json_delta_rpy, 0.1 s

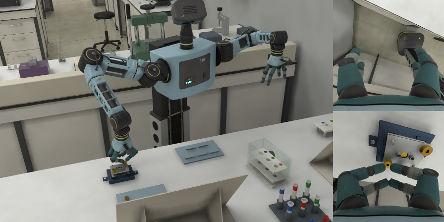R 198 -485 51, -14 1 -99, -13 -99 1, 7, tips 19 -12 109, 19 10 109, -19 7 109, -19 -7 109. L 278 402 211, 0 0 -100, 0 -100 0, 112, tips 19 66 131, 19 -66 131, -19 -66 131, -19 66 131. Base. Camera 1361 -1053 988, -72 50 -48, 59 81 -4

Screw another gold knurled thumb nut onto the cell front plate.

{"right": {"position": {"x": 2.0, "y": 3.1, "z": 0.0}, "rotation": {"roll": 0.0, "pitch": 0.1, "yaw": -11.5}, "grip": 0.00, "thumb": {"thumb_x": 0.0, "thumb_y": 1.0, "thumb_z": -0.5}, "index": {"index_x": 0.0, "index_y": -1.5, "index_z": -1.1}, "middle": {"middle_x": 0.0, "middle_y": -2.3, "middle_z": -1.3}, "ring": {"ring_x": 0.0, "ring_y": 1.6, "ring_z": -1.4}}}
